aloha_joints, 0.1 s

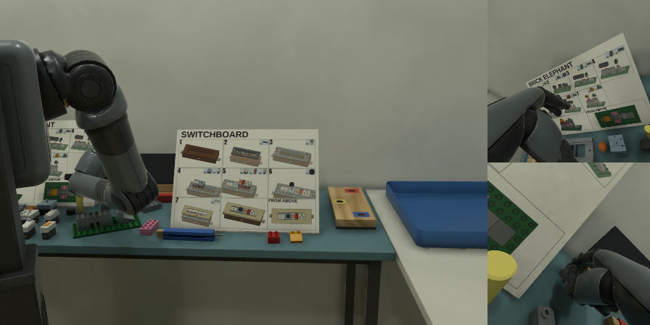R joints 13 19 -22 79 -25 -59 65, 637 -302 776, 18 -18 -97, 85 -47 25, 0, tips 35 78 95, 30 111 120, 6 40 65, -13 38 59. L joints 95 37 -80 82 -114 72 -109, 603 -58 1044, 0 0 -100, -100 0 0, 96, tips 17 13 122, 29 -106 123, 6 -107 125, -18 -107 121. Torso joints 673. Base. Camera -830 -177 1286, 89 -36 -27, -38 -92 -3
[1.654, 0.638, -1.388, 1.438, -1.994, 1.264, -1.906, 1.00, 0.017, 0.013, 0.122, 0.029, -0.106, 0.123, 0.006, -0.107, 0.125, -0.018, -0.107, 0.121, 0.231, 0.336, -0.387, 1.382, -0.431, -1.024, 1.131, 0.00, 0.035, 0.078, 0.095, 0.030, 0.111, 0.120, 0.006, 0.040, 0.065, -0.013, 0.038, 0.059, 0.673, 0.000, 0.000, 0.000]

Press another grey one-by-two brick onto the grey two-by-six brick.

[1.654, 0.637, -1.388, 1.436, -1.994, 1.264, -1.906, 1.00, 0.017, 0.013, 0.122, 0.029, -0.106, 0.123, 0.006, -0.107, 0.125, -0.018, -0.107, 0.121, 0.182, 0.340, -0.385, 1.444, -0.432, -1.047, 1.117, 0.00, 0.036, 0.077, 0.095, 0.029, 0.105, 0.122, 0.006, 0.040, 0.065, -0.013, 0.037, 0.060, 0.673, 0.000, 0.000, -0.001]
